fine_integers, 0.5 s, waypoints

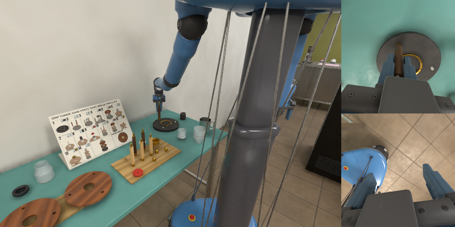R 295 -445 174, 0 0 -100, 0 -100 0, 94. L 614 343 116, 0 0 -100, 10 -100 0, 19. Base. Camera -678 364 662, 91 -8 -41, -8 -100 1
29539,-44549,17443,31408,-23,9,9400,61415,34275,11556,-31351,-1493,1,1891,0,0,0

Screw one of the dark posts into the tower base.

29542,-44558,17435,31410,-23,11,9400,61436,34262,11514,-27501,15136,-10,0,-3,1,4
